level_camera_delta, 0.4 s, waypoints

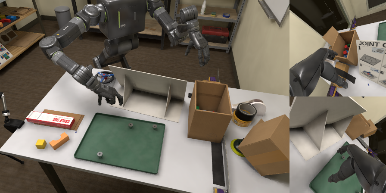R -168 753 770, 0 100 0, 100 0 8, 92, tips 15 -6 124, 23 99 125, 7 102 125, -10 40 66, -21 39 59. L 269 566 917, 0 100 0, -55 0 83, 96, tips 15 12 123, 21 -106 124, 4 -106 125, -13 -107 122, -28 -104 102. Base. Camera 871, 1 67 74, 100 -2 0

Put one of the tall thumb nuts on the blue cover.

R579522448500509500459t500523500i501479500m500479500r500501499l500500500 L501501499 B500500500
